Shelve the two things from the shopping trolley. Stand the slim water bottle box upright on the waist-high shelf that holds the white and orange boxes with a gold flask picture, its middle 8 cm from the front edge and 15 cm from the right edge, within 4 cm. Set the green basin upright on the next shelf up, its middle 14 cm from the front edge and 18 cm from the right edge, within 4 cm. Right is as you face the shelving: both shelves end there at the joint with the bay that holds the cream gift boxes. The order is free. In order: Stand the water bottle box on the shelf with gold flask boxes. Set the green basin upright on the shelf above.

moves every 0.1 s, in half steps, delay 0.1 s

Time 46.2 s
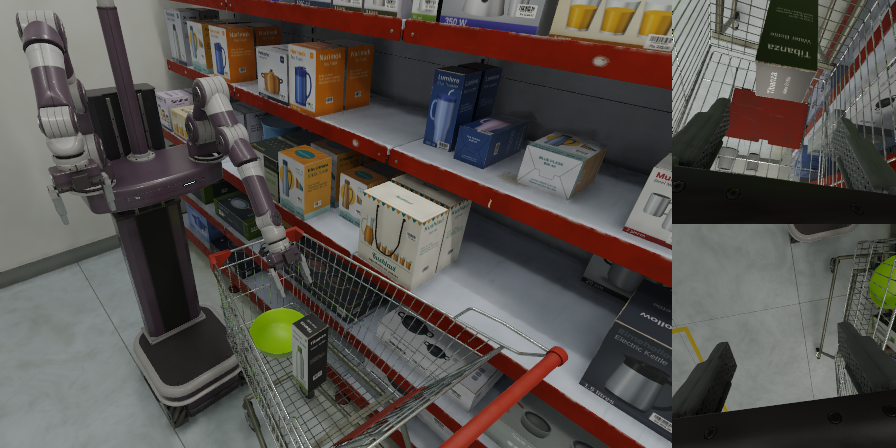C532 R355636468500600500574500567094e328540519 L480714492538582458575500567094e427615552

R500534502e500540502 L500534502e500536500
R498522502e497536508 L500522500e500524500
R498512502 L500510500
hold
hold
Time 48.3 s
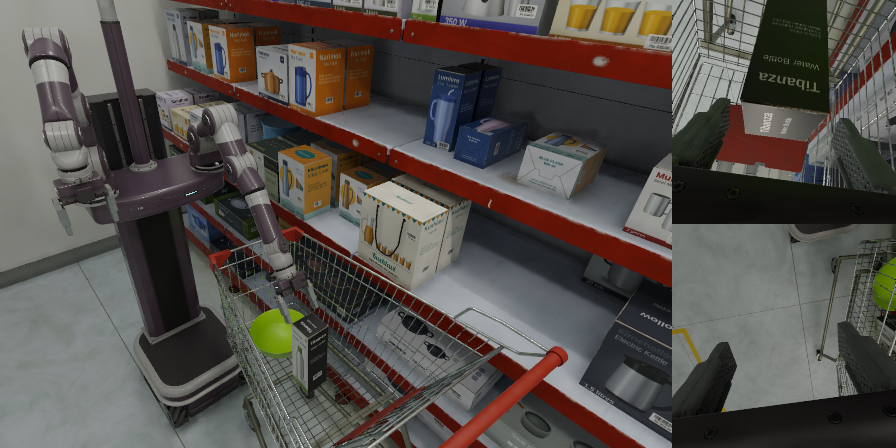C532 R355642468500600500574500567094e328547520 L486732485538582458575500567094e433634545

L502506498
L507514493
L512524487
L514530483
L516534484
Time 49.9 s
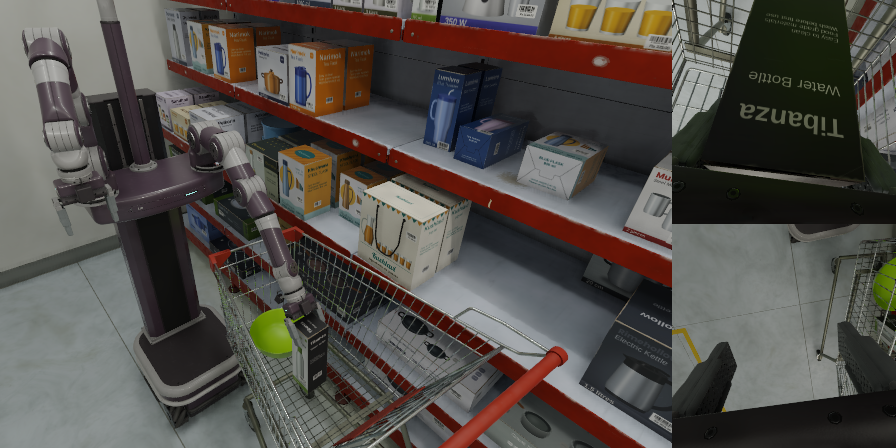C532 R355642468500600500574500567094e328547520 L493748477538582458574500567094e440650537

L498498500498500500460
L500498502500500500460
L500498502500500500490
L500498502500500500490
L500498502500500500490
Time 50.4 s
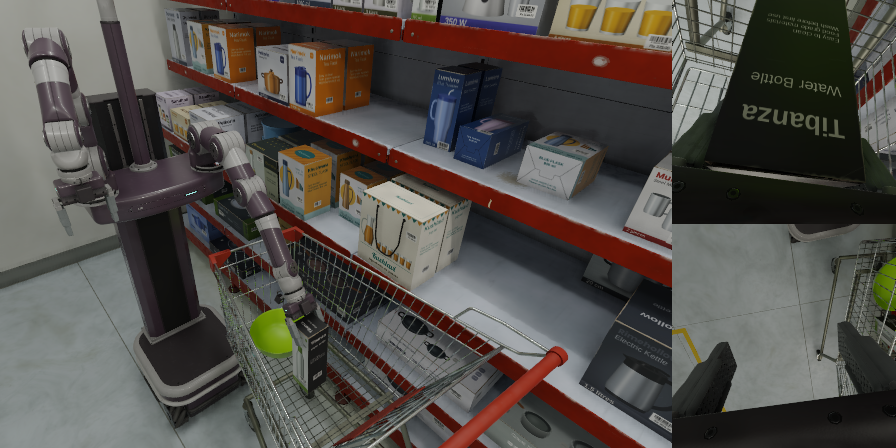C532 R355642468500600500574500567094e328547520 L493748477538582457575500567087e440650537

hold
hold
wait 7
L498488502
L498474504
L498458502
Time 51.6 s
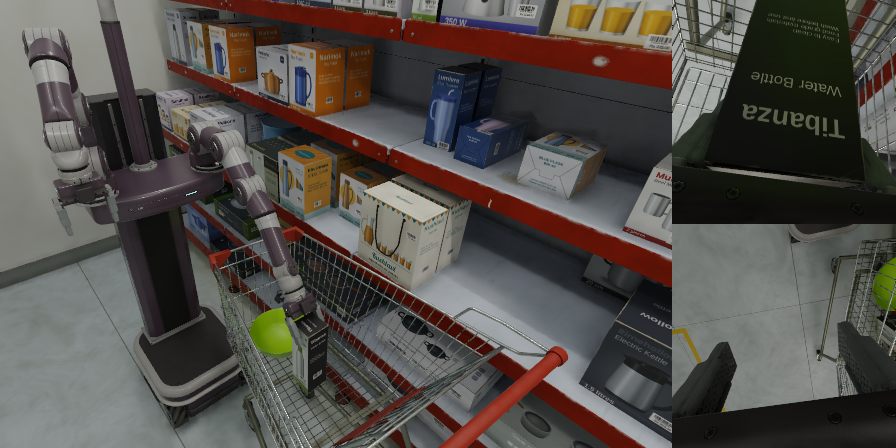C532 R355642468500600500574500567094e328547520 L493746477538582457575500567087e440647537

R498498504 L498448502
L498442502
L498444502
L498456502
L498466500
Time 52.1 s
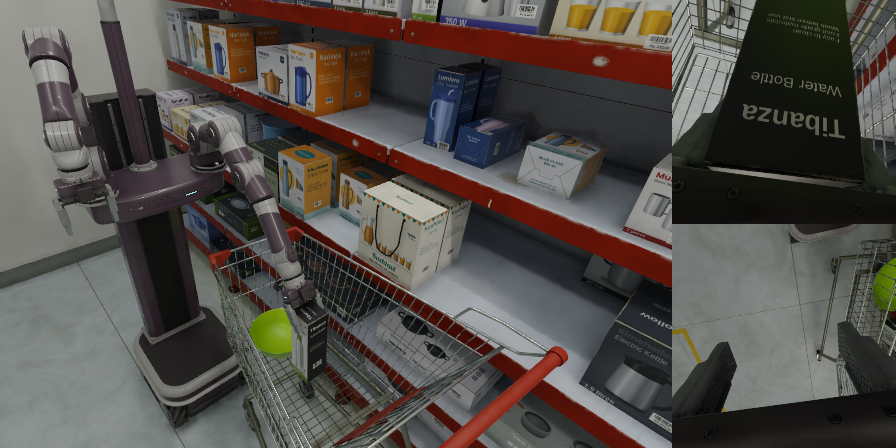C532 R355642468500600500574500567094e328547520 L493733478538582457575500567087e440634538

L500480500
hold
hold
L498496502
hold
L498494502
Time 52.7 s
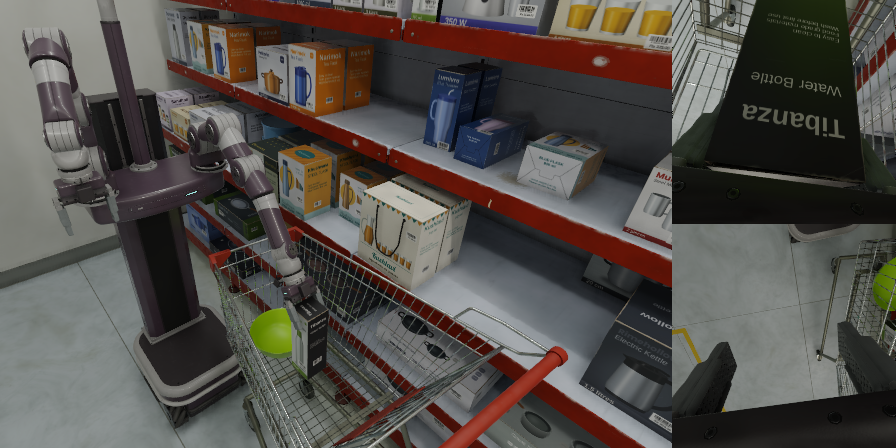C532 R355642468500600500574500567094e328547520 L493731477538582457575500567087e440632538

L498484504500498500500
L497472506500496500500
L497458508500494500500
L495446509500494500500
L492432513500492498500
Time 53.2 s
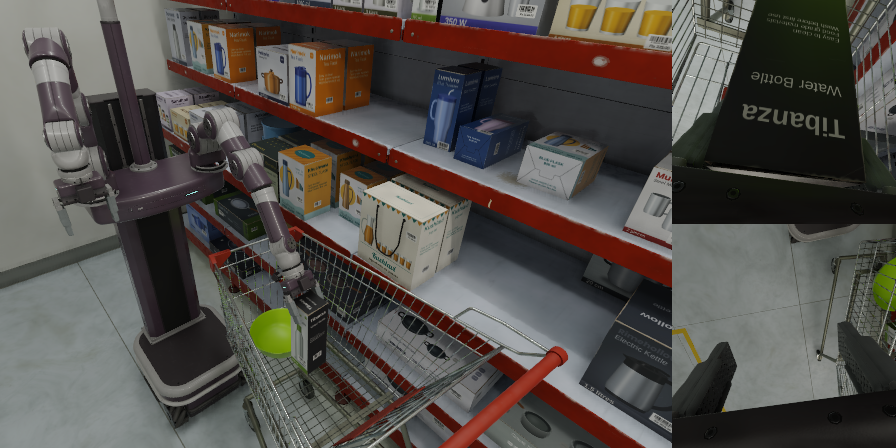C532 R355642468500600500574500567094e328547520 L492723479539582459572500570087e438624539

L492422515500490498500
L492416515500488500500e482434514
L492418515500488500500
L494418515500488500500
L496418516500488500500
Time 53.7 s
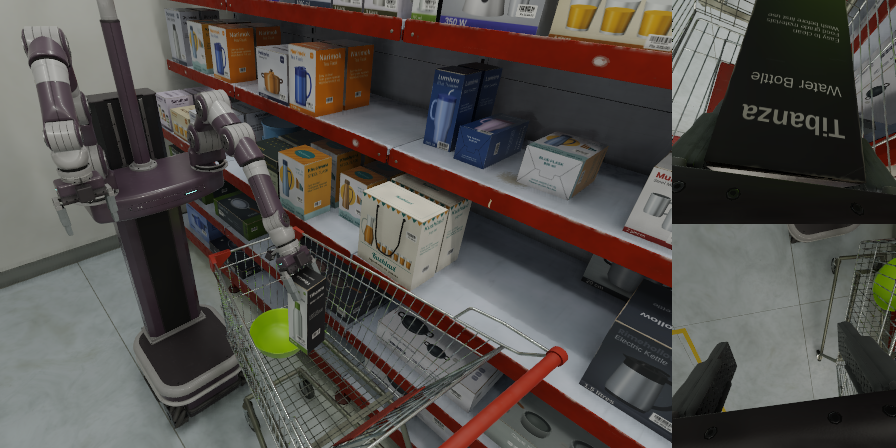C532 R355642468500600500574500567094e328546519 L490701483544582464564500577087e433605543

L496416514498488500500
L494418515498488500500
L494416519500486500500
L493416523500482500500
L495418528500480500500
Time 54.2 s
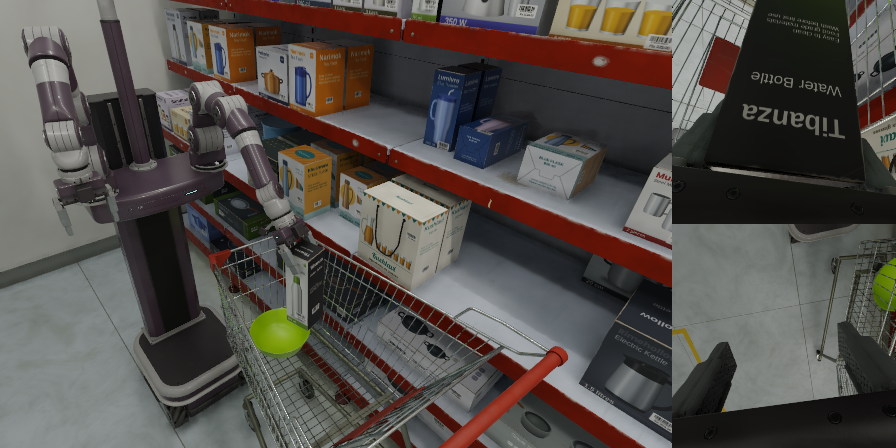C532 R355642468500600500574500567094e328546519 L489678488548582469553500585087e428586548

L497420530500478500500e475454525
L496420532500476500500
L494418534500476498500
L494420534500474498500
L494420534500474500500
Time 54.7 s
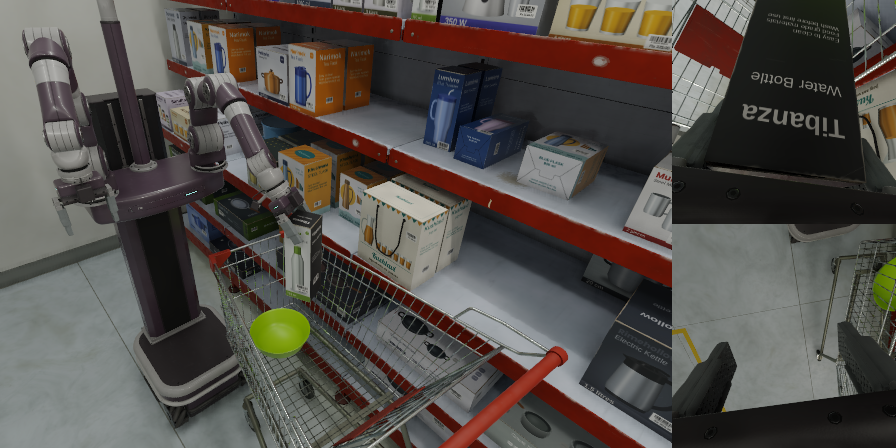C532 R355642468500600500574500567094e328546519 L487657496554582481533500594087e420574555

L496422536500474500500
L499428542500472500500
L504442553498470500500
L507460563500470500500
L512474572500470498500
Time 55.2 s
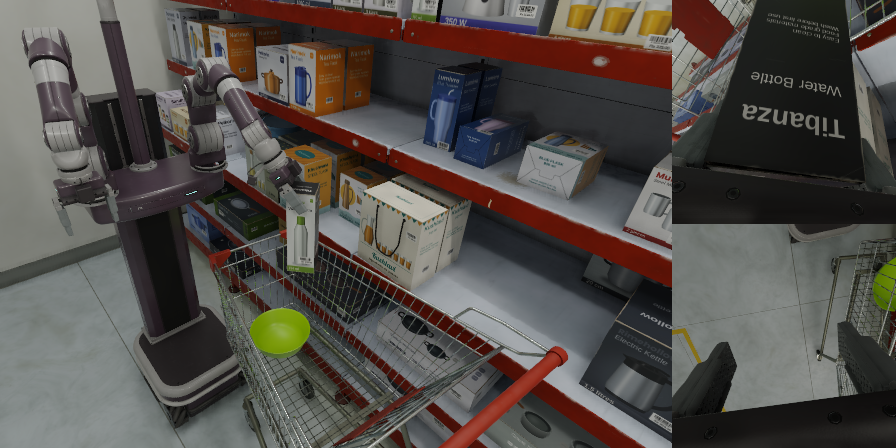C532 R355642468500600500574500567094e328546519 L488641509557582496507500600087e416566562

L516486574500468498500
Re498500500 L515492576500468500500e497502522
L515494576502468500500
Re500500502 L515494578502468500500e504490517
L513494578500468500500
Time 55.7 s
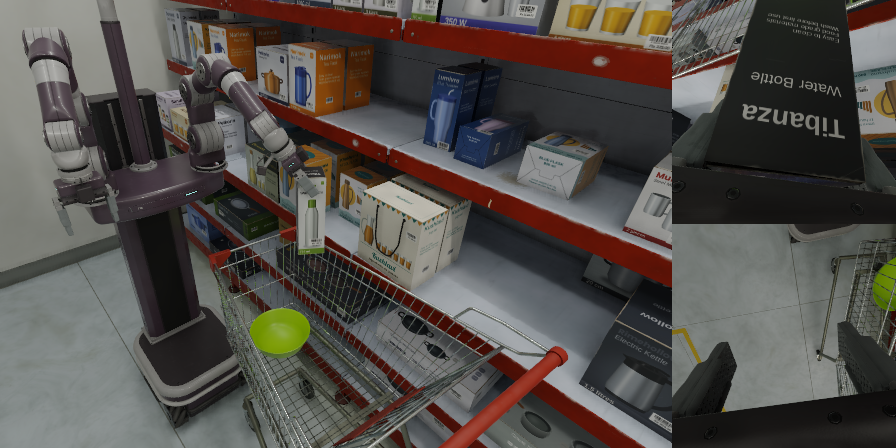C532 R355642468500600500574500567094e328547519 L492639530556582513477500597087e416564568

L513494578500468500500
Re498500500 L513496578502470500500e509490513
L515498580502470498500
L517500580500470498500
L521502581500474500500
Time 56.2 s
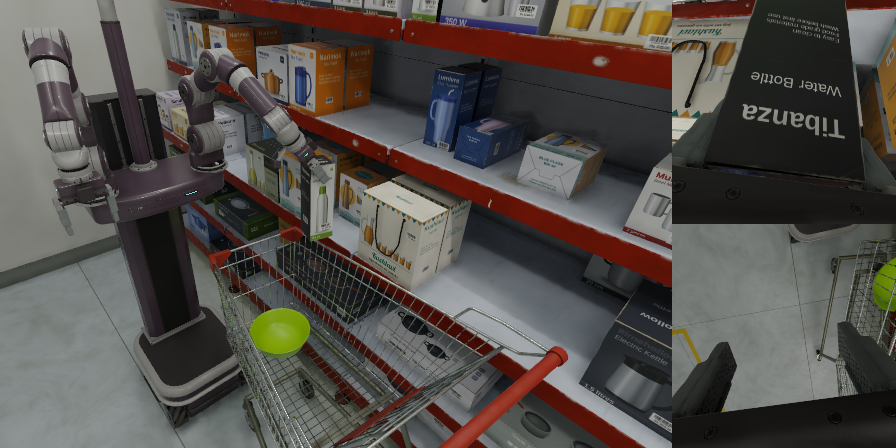C532 R355642468500600500574500567094e328547519 L497639551550582528451501587087e417562572

L525508581502478500500
L529512580502480500500
L532514576500484500500
L534518572500486500500
L536524571502488500500
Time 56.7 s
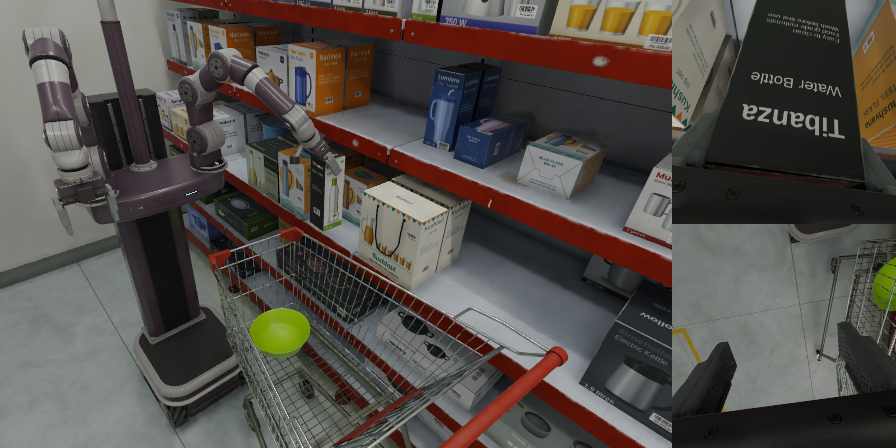C532 R355642468500600500574500567094e328547519 L505643572544582536436500577087e424564576

L541532563500492498500
L542538555500496498500
L535538544
L530532534
L521524525
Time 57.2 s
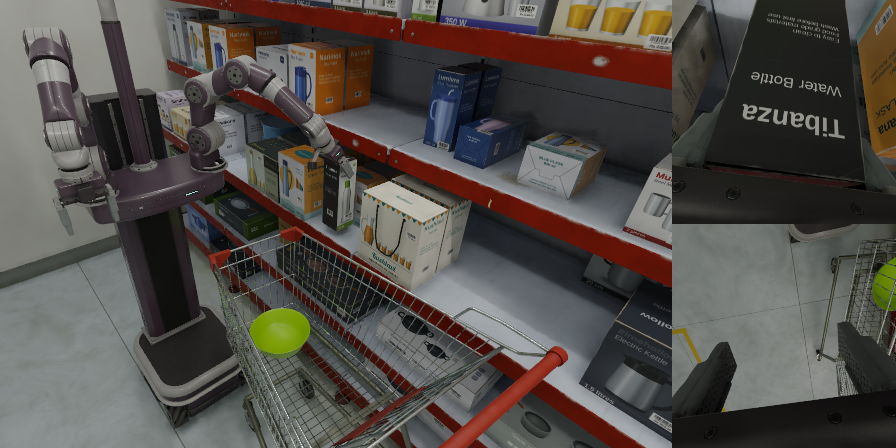C532 R355642468500600500574500567094e328547520 L516653586543582538433500575087e434570579

L514516516
L505508509
hold
L498496502
hold
L498498500
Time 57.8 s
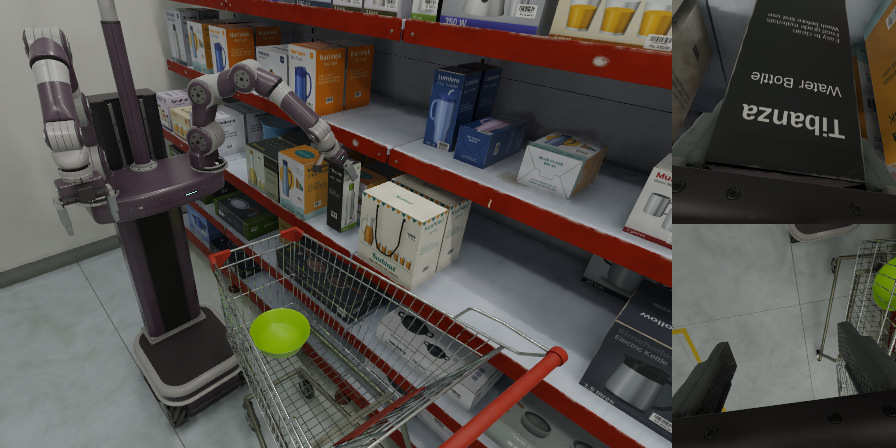C532 R355642468500600500574500567094e328547519 L518656588543582538433500575087e437571579

L498504498
L498510498
L498512500
L498512500
L496512500
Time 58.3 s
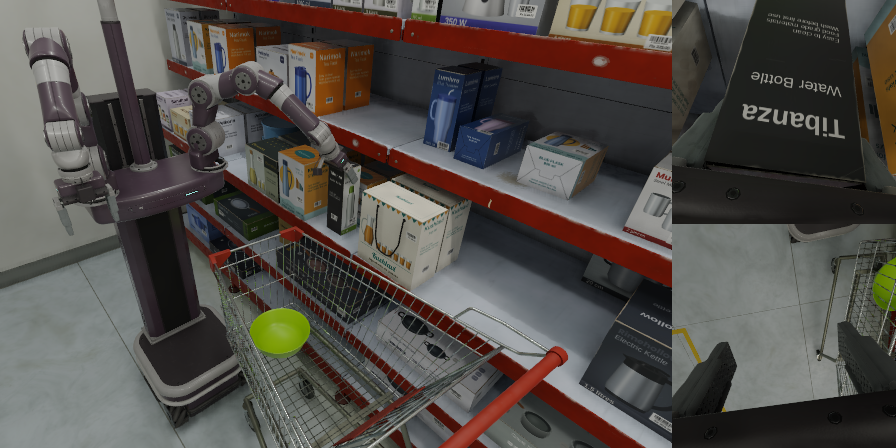C532 R355642468500600500574500567094e328547519 L519659587543582538433500575087e438573579

L496512502
L498516502
L498520502
hold
L498522504
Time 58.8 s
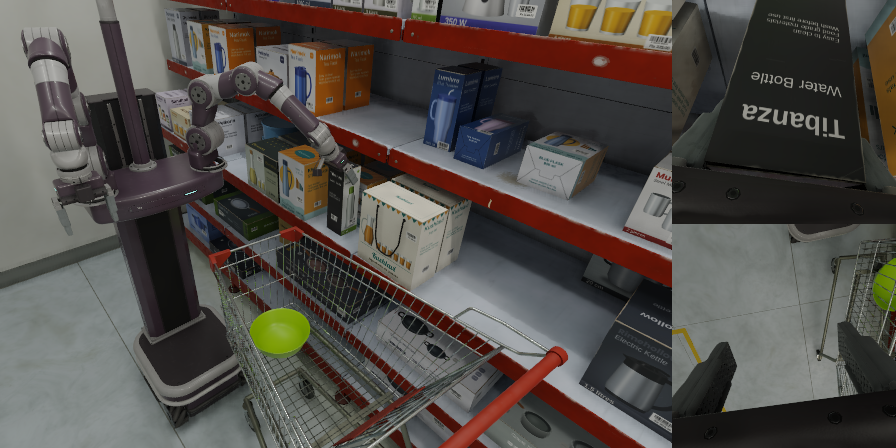C532 R354642469500600500574500567094e328547519 L519659587543582538434500575087e438573579

hold
hold
L498514504
L498506504
L498500504
L496494502
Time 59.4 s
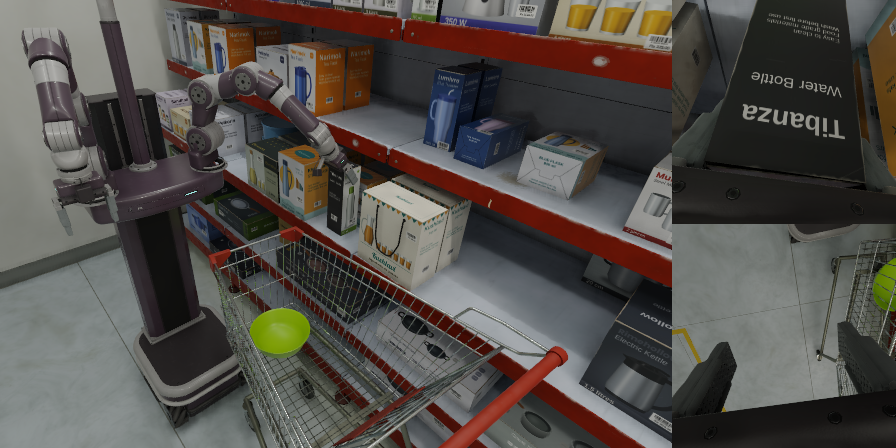C532 R355642468500600500574500567094e328547519 L519659587543582538434500575087e438573579

L496494502
hold
hold
hold
hold
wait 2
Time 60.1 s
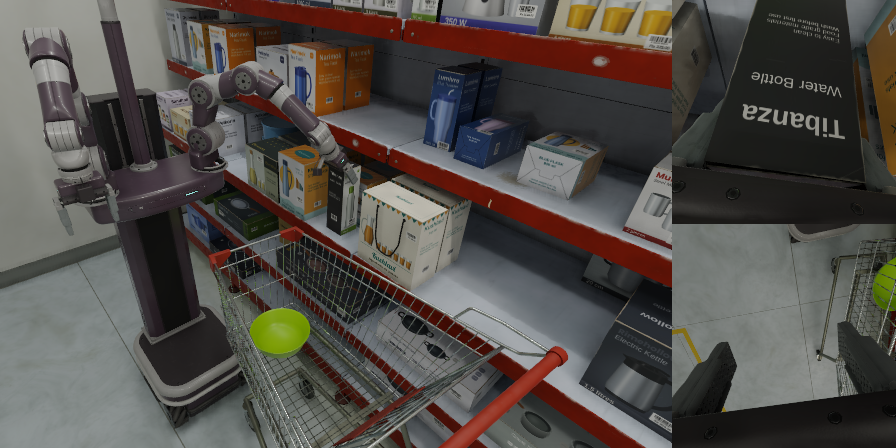C532 R355642468500600500574500567094e328547520 L518659587543582538433500575087e438573579

L496496500
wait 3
L498496502500500500514
hold
hold
L496500500
L494496497
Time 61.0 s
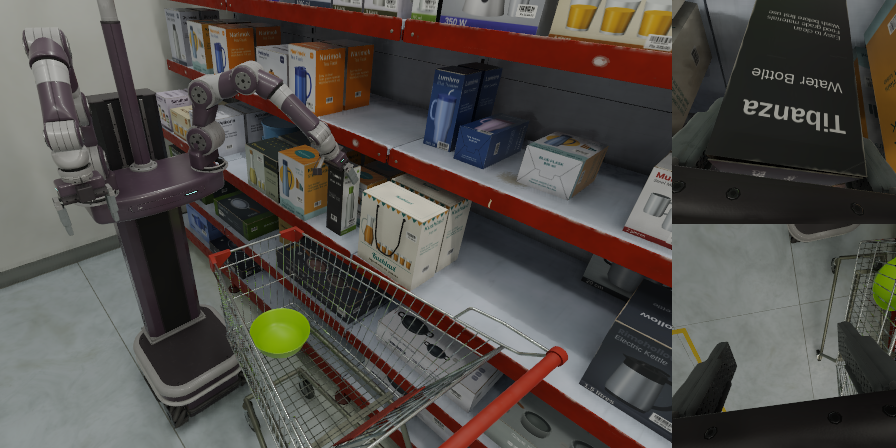C532 R355642468500600500574500567094e328547519 L518658587543582538433500575094e438572579

L493488495
L487478492
L481470490
L478460485
L474452481
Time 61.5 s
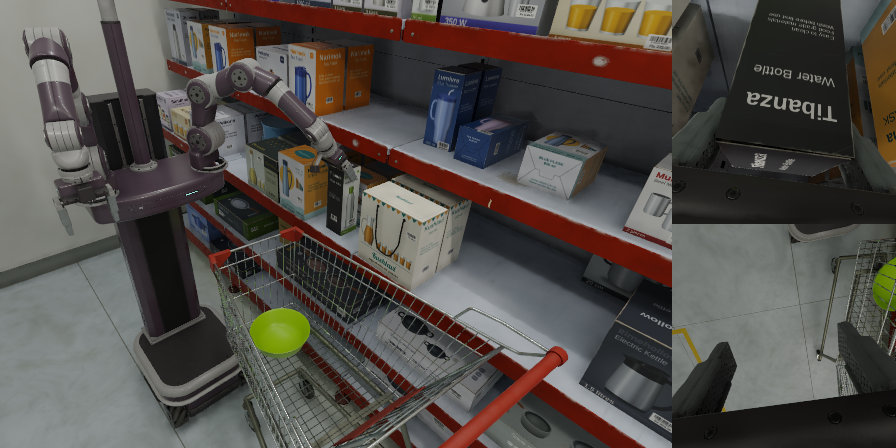C532 R355642468500600500574500567094e328547519 L515653585543582538434500575094e433568579

L472450479
L472448477
L474450479
L476460481
L481466486
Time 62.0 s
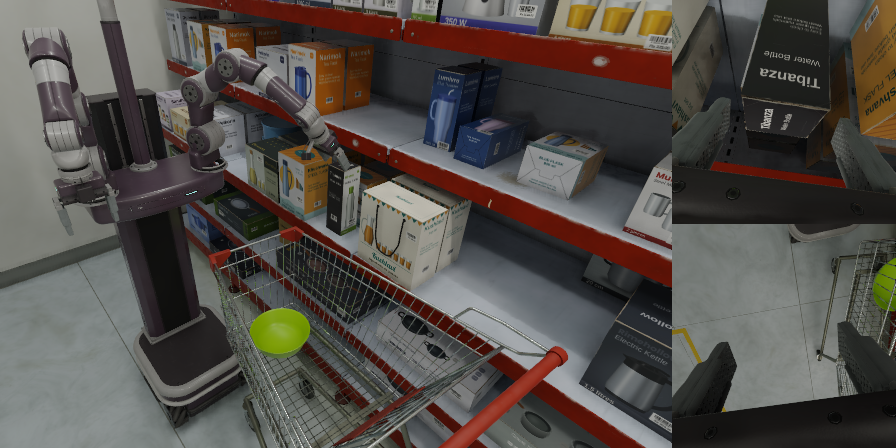C532 R355642468500600500574500567094e328547519 L509640579543582538434500575094e425562578

L487476490
L493484495
L496492498
hold
hold
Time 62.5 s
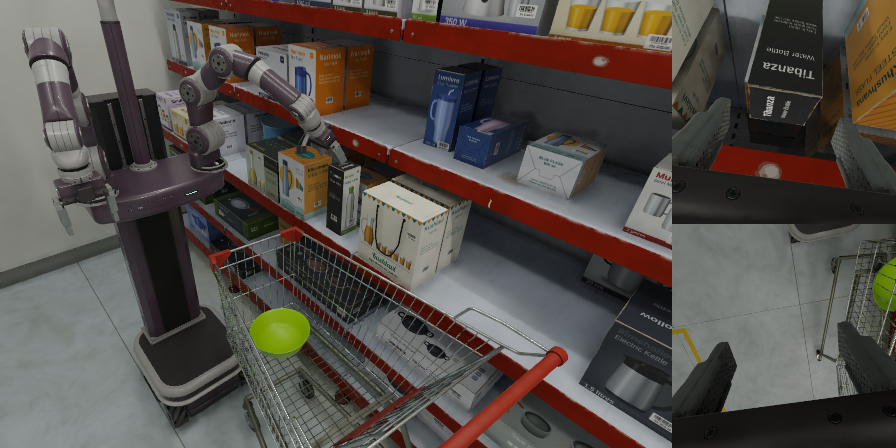C532 R355642468500600500574500567094e328547519 L506635577543582538434500575094e423561578

hold
hold
L495500493498494498500
L490504485496490498500
L487506476494486497500
L484506468493480495500
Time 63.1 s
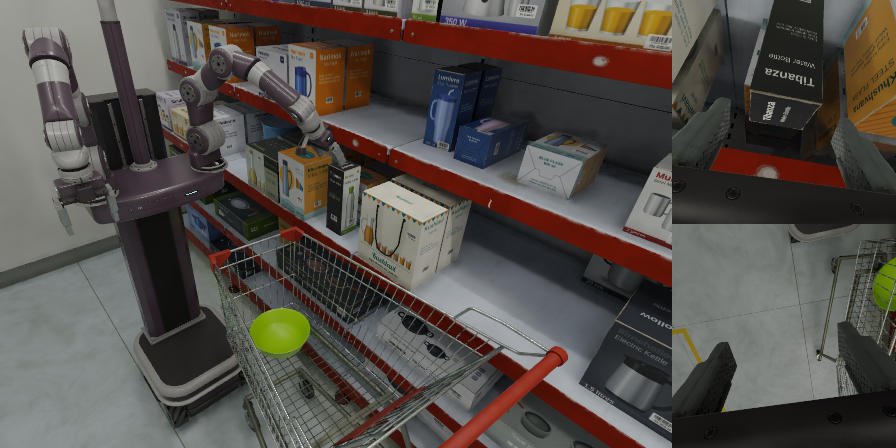C532 R355642468500600500574500567094e328547519 L505636574542582539430502571094e423561577

L479510457491474493500
L475512451489472493500
L476512447489470493500
L474512447487470492496
L474514449487470494500
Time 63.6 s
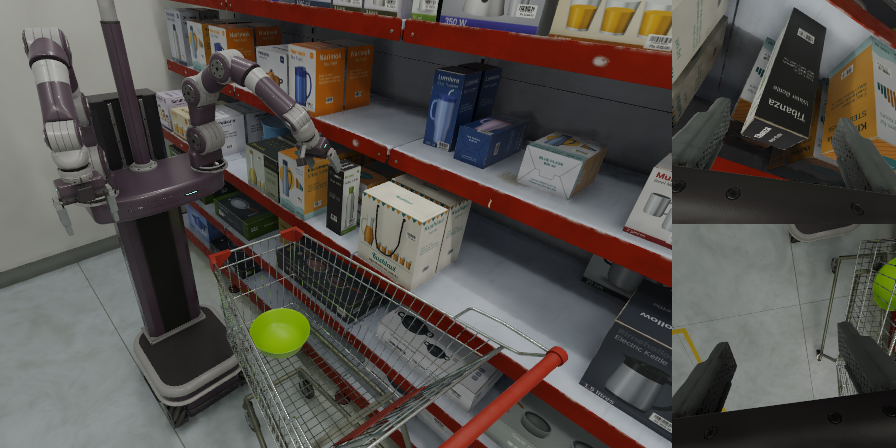C532 R355642468500600500574500567094e328547520 L499640560536584541413515546093e425564570

L473514451489470495493
L474514449487470492500
Re500500498 L474516449487468492496e503522474
L473524453487468492500
L471530454487470492495
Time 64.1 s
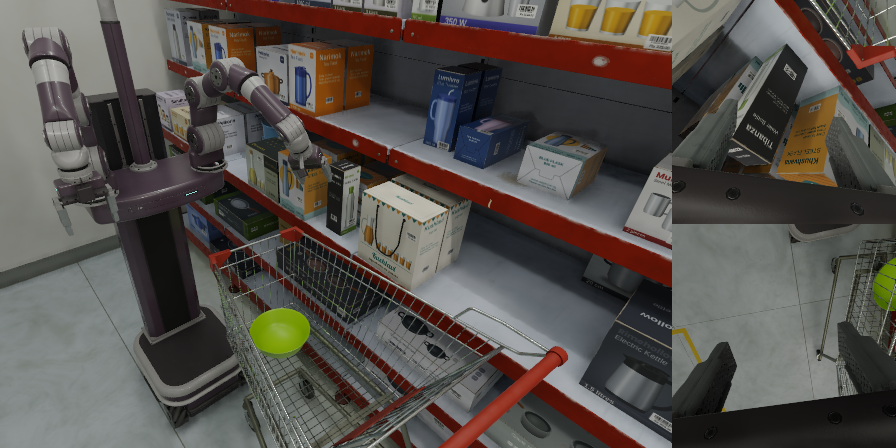C532 R355642468500600500574500567094e328547519 L492645545530586541404525516082e426569562

L471534456489470493500
L471536456489470493496
L471536456487470492500
L471536456487470494496
L471536456487470494500
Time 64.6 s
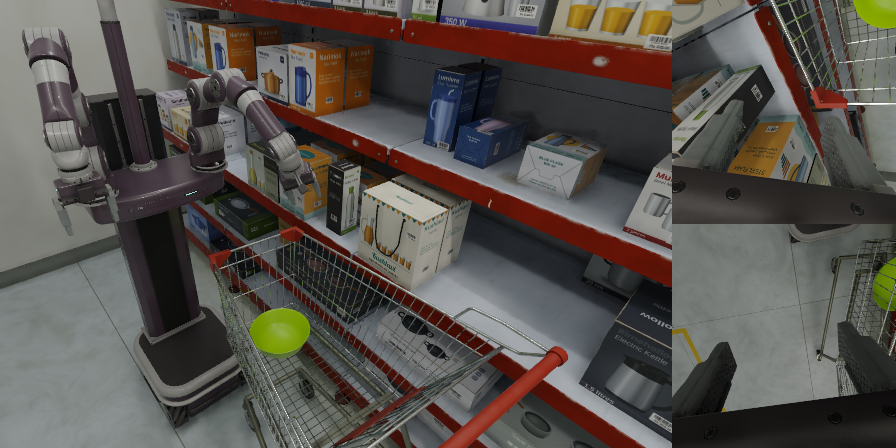C532 R355642468500600500574500567094e328546519 L484655532523589540407532484069e428575554

L473536457487470492496
L471538458487470492500
L471538458487470492495
L471538456487470492500
L471538456487470492496
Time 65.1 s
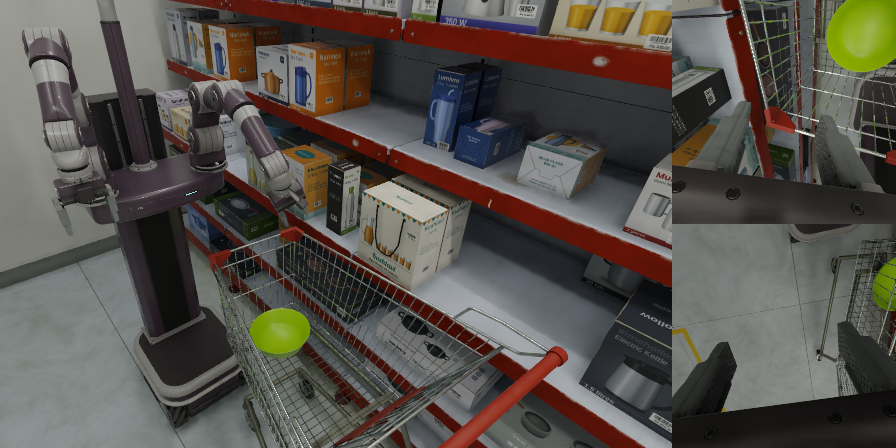C532 R355642468500600500574500567094e328546520 L476666519519591536419535453060e428581547

L471538456487470492500
L473538459487470492496
L476544463487470492500
L477550469487470494500
L479554475487470494500
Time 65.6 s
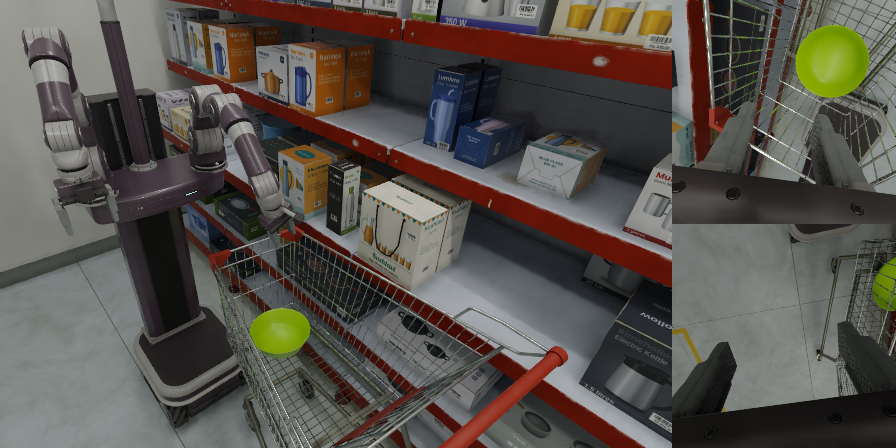C532 R355642468500600500574500567094e328546520 L469679508516594530439533428052e427589540

L480558482487470492500
L482558482487470492500
L482558482487470492500
L484560480487470492500
L484560480487470492500
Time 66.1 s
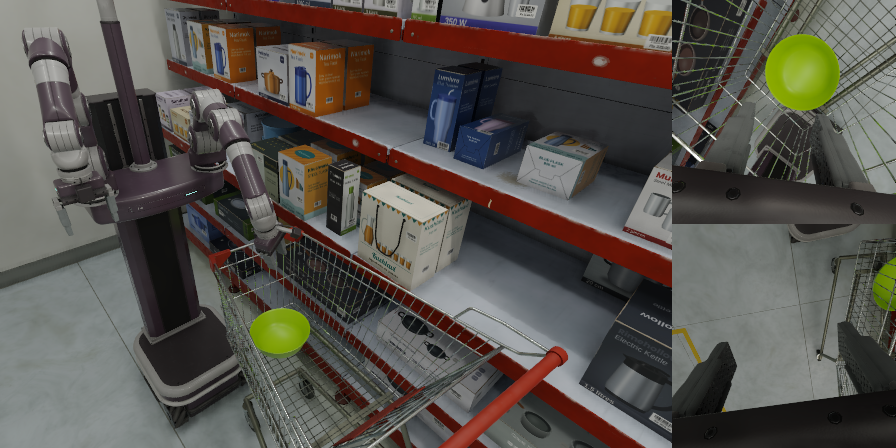C532 R355642468500600500574500567094e328546520 L465694503515596525463528411052e427596536

L483550486489474493500
L487540488491478495500
L491530491493484495500
L493520493494490497500
L496508498
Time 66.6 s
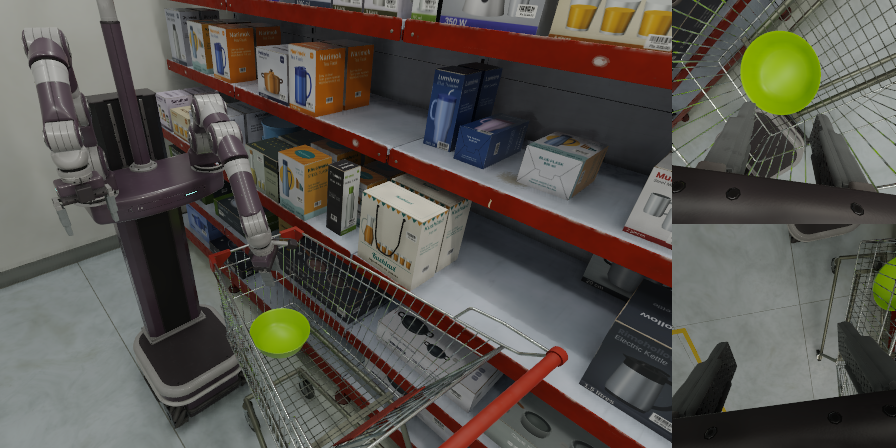C532 R355642468500600500574500567094e328546520 L461706498515597520486522403052e427605533

L498502502498498500500
hold
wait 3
L502498502
hold
hold
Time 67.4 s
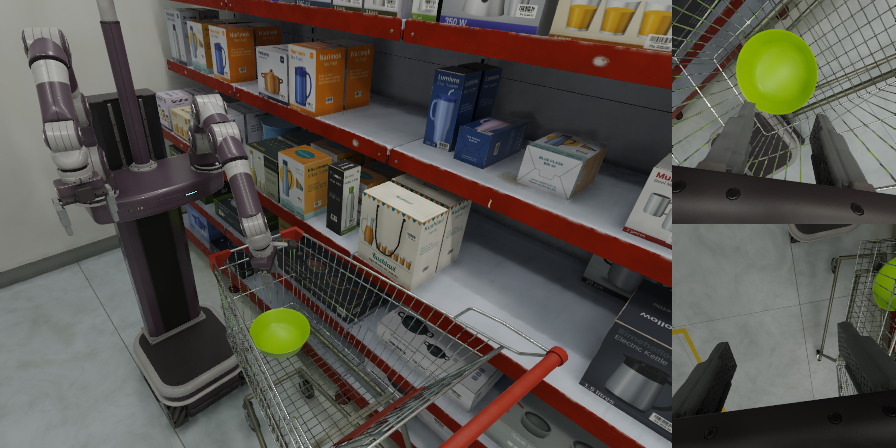C532 R355642468500600500574500567094e328546520 L461707498515597519487521403052e427606533

L500500502
hold
hold
R500502502 L500500502
R500510502e500512498 L500508502e498516504
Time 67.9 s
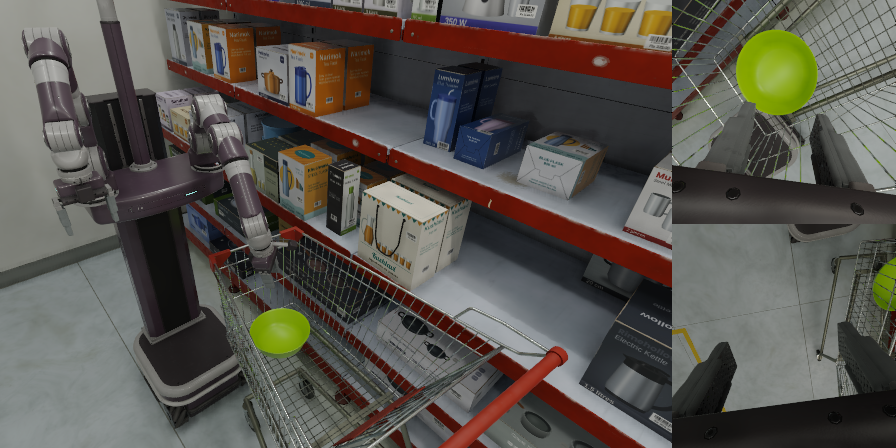C532 R355642468500600500574500567094e328546520 L461707498515597519487521403052e427606533

R498520502e500524500 L500520502e498528504
R498530502e500534502 L500530502e498534502
R500538502e500540500 L498538502e500540500
R500548504e502544496 L498548502e500548498
R500550502e503542494 L500550502e500548498
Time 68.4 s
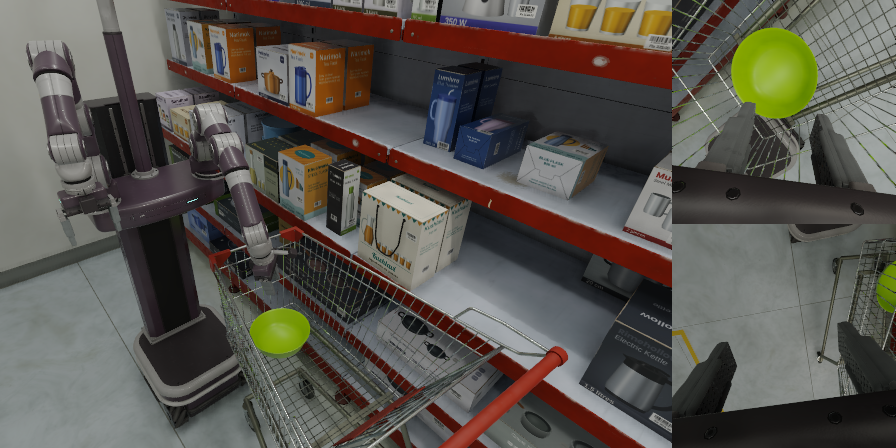C532 R355652468500600500574500567094e328556519 L461717498515597519487521403052e427616533

R500546502e503542494 L500546502e500546498
R500538502e500540500 L500538502e500540500
R498536504e500540502 L500536502e500540500
R498538504e500542500 L500538502e500542500
R500540502e500542498 L500540502e500542500
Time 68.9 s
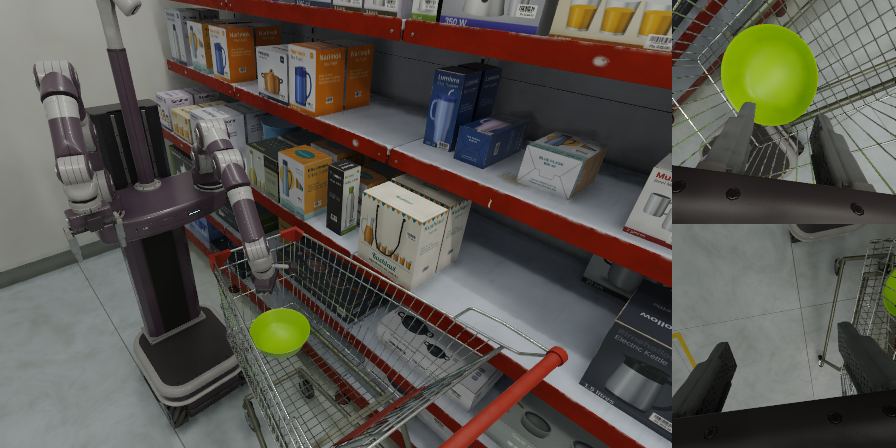C532 R355664468500600500574500567094e328565519 L461728498515597519487521403052e427626533

R500540500e500542498 L500540502e500542498
R500540502e500542498 L500540500e500542500
R500538502e500542500 L498538500e500542500
R500540502e500542500 L498540502e500542500
R498540502e500542498 L500540502e500542500
